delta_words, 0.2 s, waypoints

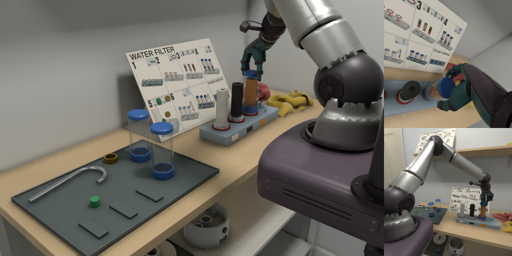R 208 301 1177, 1 100 -1, -35 2 94, 70, tips 15 4 124, 24 89 126, 6 89 126, -10 41 61, -22 40 56. Base. Camera 484, 0 39 92, 100 0 0

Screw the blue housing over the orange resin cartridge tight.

R left 1 up 2 away 1 ccw 36 close 2t499501500i500500500m500500500r500500502l500500502 B500500500
